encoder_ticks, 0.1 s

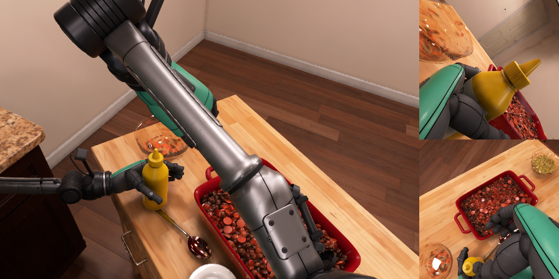R joints 104 36 -72 105 -107 115 -24, 491 -111 366, 45 38 -81, 15 -93 -35, 58, tips 15 10 124, 21 83 125, 4 84 125, -12 84 122, -27 86 109. L joints 43 34 -73 88 67 9 79, 524 -64 89, 6 -100 0, -99 -6 11, 93, tips 15 7 124, 21 -101 125, 4 -101 125, -12 -101 122, -28 -101 104. Torso joints 355. Camera 171 -288 675, 65 25 -71, 44 -89 9
3226,2458,1234,3244,834,3359,1776,58,15,10,124,21,83,125,4,84,125,-12,84,122,-27,86,109,2540,2434,1221,3050,2813,2155,2949,93,15,7,124,21,-101,125,4,-101,125,-12,-101,122,-28,-101,104,355

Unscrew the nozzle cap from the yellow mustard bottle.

3226,2458,1234,3244,834,3359,1776,59,15,10,124,21,83,125,4,84,125,-12,84,122,-28,86,110,2539,2434,1222,3051,2814,2154,2947,64,14,-15,125,21,-88,127,4,-84,125,-13,-83,123,-30,-92,108,355
